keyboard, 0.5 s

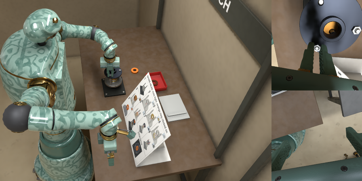R -59 971 542, 1 100 0, 13 0 -99, 110. L -102 1128 1144, 0 100 0, 100 0 6, 12. Base. Camera 1290, 3 74 67, 100 -5 0

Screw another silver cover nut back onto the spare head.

L> q7 z15
